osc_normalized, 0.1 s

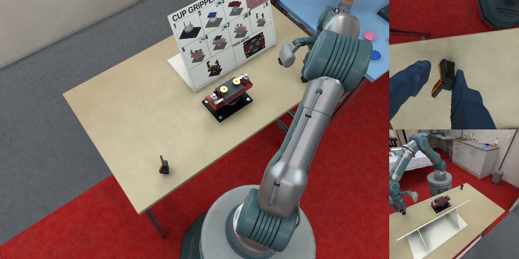R 477 -428 60, 0 0 -100, 15 99 0, 38. Base. Camera -38 216 991, 42 -16 -89, -36 -93 0

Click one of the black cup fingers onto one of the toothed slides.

[-0.001, -0.007, 0.001, 0.000, 0.000, 0.000, 0.99, 0.000, 0.000, 0.000]
